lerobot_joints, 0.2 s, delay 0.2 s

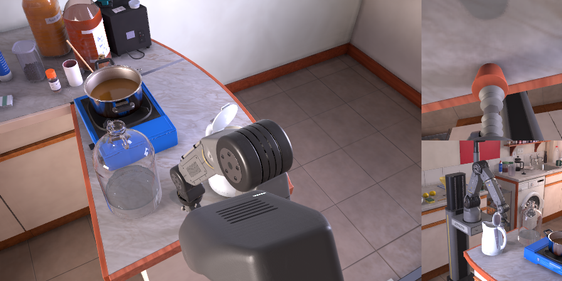R joints 7 18 12 131 -7 32 10, 409 25 44, 0 0 -100, 0 -100 0, 0. Torso joints 535. Base. Camera -134 239 996, 60 -31 -74, -46 -89 -1
{"j1.pos": 7.1, "j2.pos": 17.9, "j3.pos": 12.1, "j4.pos": 130.6, "j5.pos": -7.0, "j6.pos": 32.1, "j7.pos": 10.3, "grip.pos": 0, "t1.pos": 535.0, "forward.pos": 0.0, "left.pos": 0.0, "turn_left.pos": 0.0}

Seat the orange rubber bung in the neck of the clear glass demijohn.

{"j1.pos": 6.5, "j2.pos": 19.9, "j3.pos": 11.5, "j4.pos": 130.7, "j5.pos": -7.8, "j6.pos": 30.1, "j7.pos": 11.1, "grip.pos": 0, "t1.pos": 535.0, "forward.pos": 0.0, "left.pos": -0.1, "turn_left.pos": 0.0}
